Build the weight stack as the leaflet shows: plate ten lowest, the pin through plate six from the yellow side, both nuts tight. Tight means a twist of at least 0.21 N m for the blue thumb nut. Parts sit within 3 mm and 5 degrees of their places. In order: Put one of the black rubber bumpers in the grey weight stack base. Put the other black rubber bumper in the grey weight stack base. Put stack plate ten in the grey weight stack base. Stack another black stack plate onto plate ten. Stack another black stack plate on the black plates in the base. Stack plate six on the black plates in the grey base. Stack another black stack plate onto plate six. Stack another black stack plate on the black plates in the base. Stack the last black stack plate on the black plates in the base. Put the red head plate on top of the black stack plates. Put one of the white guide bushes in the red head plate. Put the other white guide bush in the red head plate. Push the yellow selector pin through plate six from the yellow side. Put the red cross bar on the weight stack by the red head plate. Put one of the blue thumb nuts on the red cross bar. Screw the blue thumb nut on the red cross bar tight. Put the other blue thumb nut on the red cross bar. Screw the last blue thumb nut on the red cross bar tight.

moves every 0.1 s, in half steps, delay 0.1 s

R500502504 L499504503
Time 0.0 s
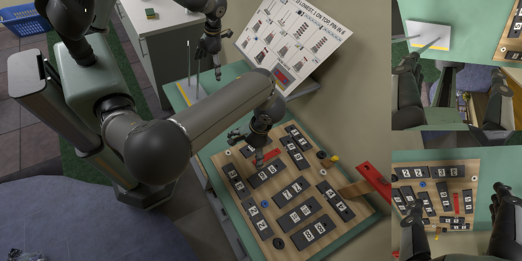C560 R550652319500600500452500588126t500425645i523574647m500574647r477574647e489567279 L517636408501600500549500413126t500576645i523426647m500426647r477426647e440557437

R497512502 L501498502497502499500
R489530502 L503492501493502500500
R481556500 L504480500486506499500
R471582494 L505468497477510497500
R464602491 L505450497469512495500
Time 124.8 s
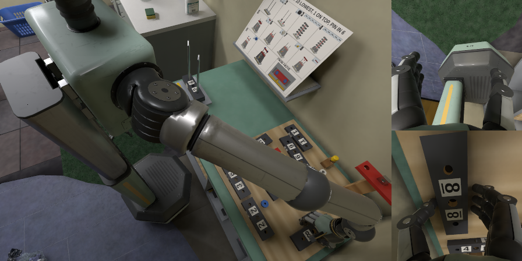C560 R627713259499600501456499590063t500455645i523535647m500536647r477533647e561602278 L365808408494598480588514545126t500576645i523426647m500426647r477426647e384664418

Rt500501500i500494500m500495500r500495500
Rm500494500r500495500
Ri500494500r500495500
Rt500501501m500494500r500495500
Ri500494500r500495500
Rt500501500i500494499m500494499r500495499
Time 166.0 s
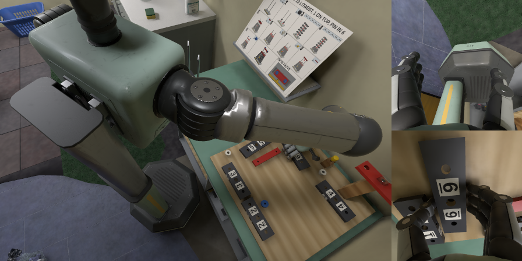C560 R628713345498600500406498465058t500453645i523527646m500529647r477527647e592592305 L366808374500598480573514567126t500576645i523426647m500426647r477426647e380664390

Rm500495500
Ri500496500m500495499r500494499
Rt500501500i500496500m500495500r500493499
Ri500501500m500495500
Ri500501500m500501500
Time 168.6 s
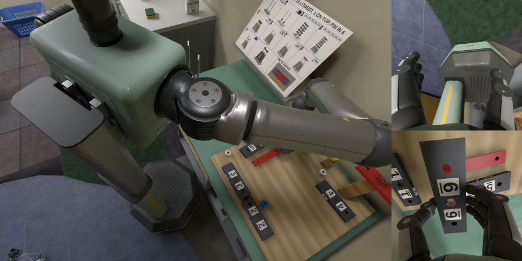C560 R597688359498600500407498464049t500456645i523523647m500522647r477523647e591584298 L366808374500598480573514567126t500576645i523426647m500426647r477426647e380664389

R412444560500498500500e502478534
R416442562500498500500e502478543
R418442566500498500500e502478550 Le484494519
R422442568500498500500e499466557
R426442570500498500500e494444564
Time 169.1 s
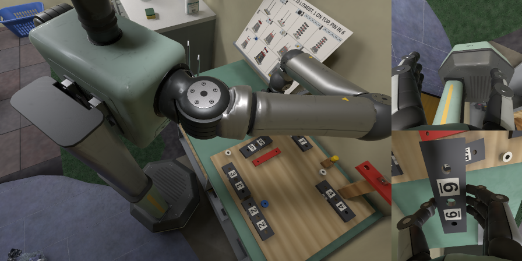C560 R574674375499600500407499462049t500456645i523523647m500522647r477523647e592577315 L366808374500598480573514567126t500576645i523426647m500426647r477426647e380664389

R433442571500498500500e489436567 Le488492514
R438440575500498500500e480436568
R441440580500498500500e475438567
R447438586e470440562
R449438587500498500500e461440563
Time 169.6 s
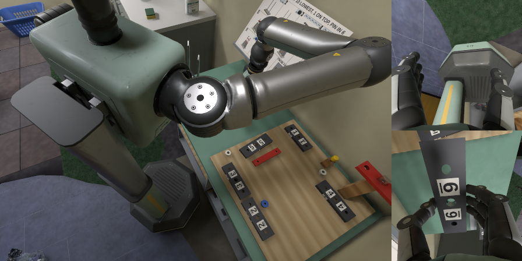C560 R557659395499600500408499461049t500456645i523523647m500522647r477523647e585560339 L365808374500598480573514566126t500576645i523426647m500426647r477426647e380664389

R453436589502498499500e458444558
R457438591502498499500e458456554
R454442591502498499500e458468554
R450446588e448458553
R442450586502498499500e438450552
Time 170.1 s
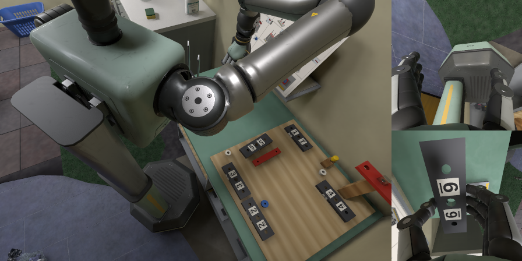C560 R544644418499600500409499459049t500456645i523523647m500522647r477523647e570549359 L365808374500598480573514567126t500576645i523426647m500426647r477426647e380664389

R434454584501498497500e435462551
R423460577e438478552
R415466572502498499500e437484547
R413472564e437486543
R413476557502498499500e433480536
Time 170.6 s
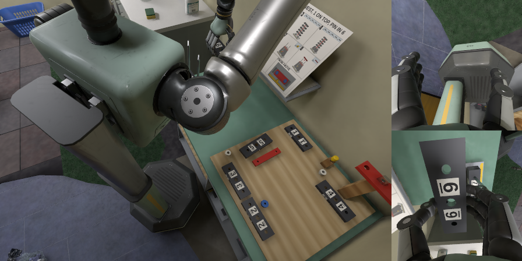C560 R525633439500600500409500458049t500456645i523523647m500522647r477523647e549544377 L365808374500598480573514567126t500576645i523426647m500426647r477426647e380664389

R423482546e437474524
R437486535500498500500e453480514
R463490520e479488503
R486494511e501492495
R499498505502500499500e513492490
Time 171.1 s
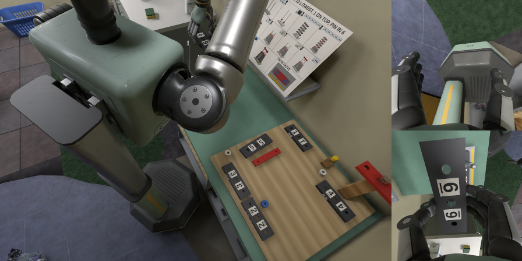C560 R508630448500600500410500456049t500456645i523523647m500522647r477523647e535541383 L365808374500598480573514567126t500576645i523426647m500426647r477426647e380664389

R499496503e516492488
Re516492488
R498496504
hold
hold
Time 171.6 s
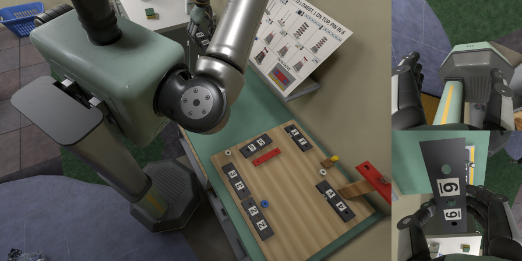C560 R508630448500600501410500456049t500456645i523523647m500522647r477523647e535542383 L365808374500598480573514567126t500576645i523426647m500426647r477426647e380664390

R500498504
R500498504
hold
L498510501
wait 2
R493496500
